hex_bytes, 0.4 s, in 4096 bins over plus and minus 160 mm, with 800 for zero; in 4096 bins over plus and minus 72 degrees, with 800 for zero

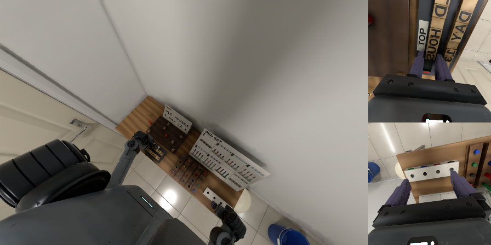R 207 832 -212, 0 100 0, -80 0 60, 94. L -261 937 184, 0 100 0, -61 0 -79, 29. Base. Head 37 69. Camera 970, 0 93 36, 100 0 0

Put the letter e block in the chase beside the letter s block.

80080080080080080000056955F6398038008B7A3B800800800800800
